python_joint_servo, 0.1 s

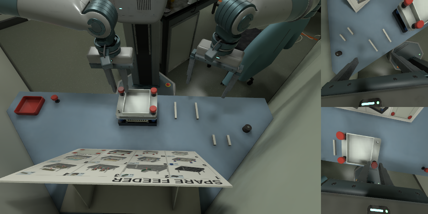R joints 104 20 -102 109 -80 79 -94, 526 -24 113, 0 0 -100, 2 -100 0, 32. L joints 94 56 -87 119 -85 95 -145, 521 296 128, 0 0 -100, -46 -89 0, 128. Torso joints 624. Base. Camera 921 121 578, -56 1 -83, -1 100 2
right.servo_j([1.813, 0.348, -1.778, 1.907, -1.394, 1.378, -1.640])
right.gripper.move(0.032)
left.servo_j([1.638, 0.984, -1.513, 2.072, -1.483, 1.651, -2.527])
left.gripper.move(0.128)
torso.move(0.624)
base.move(0.000, 0.000, 0.000)

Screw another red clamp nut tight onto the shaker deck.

right.servo_j([1.782, 0.355, -1.742, 1.908, -1.416, 1.412, -2.275])
left.servo_j([1.637, 0.984, -1.514, 2.072, -1.485, 1.650, -2.527])
torso.move(0.625)
